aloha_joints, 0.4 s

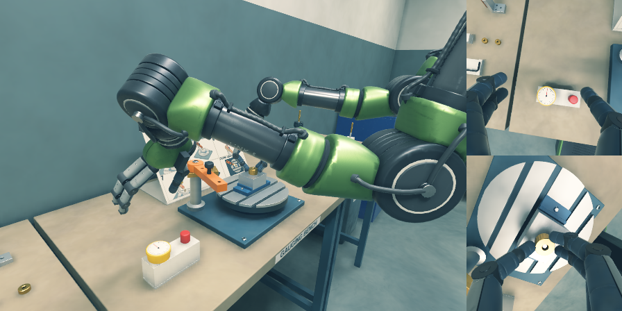R joints -31 34 61 8 -64 164, 612 113 136, -10 -9 -99, -70 -70 14, 21, tips 0 -20 144, 12 15 146, -12 21 147. L joints 42 12 100 45 -106 61, 525 490 189, 45 17 -88, 18 -98 -10, 101, tips 0 60 146, 12 -58 147, -12 -58 147. Torso joints 801. Base. Camera 72 688 427, 70 -64 -31, -66 -75 3
[0.740, 0.203, 1.744, 0.782, -1.843, 1.066, 0.80, 0.000, 0.060, 0.146, 0.012, -0.058, 0.147, -0.012, -0.058, 0.147, -0.544, 0.596, 1.070, 0.148, -1.121, 2.871, 0.17, 0.000, -0.020, 0.144, 0.012, 0.015, 0.146, -0.012, 0.021, 0.147, 0.801, 0.000, 0.000, 0.000]

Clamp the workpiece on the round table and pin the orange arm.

[0.656, 0.149, 1.802, 0.971, -1.860, 0.916, 0.53, 0.000, 0.042, 0.146, 0.012, -0.040, 0.147, -0.012, -0.040, 0.147, -0.533, 0.521, 1.342, 0.132, -1.274, 2.802, 0.31, 0.000, -0.029, 0.145, 0.012, 0.028, 0.146, -0.012, 0.028, 0.147, 0.801, 0.000, 0.000, 0.000]
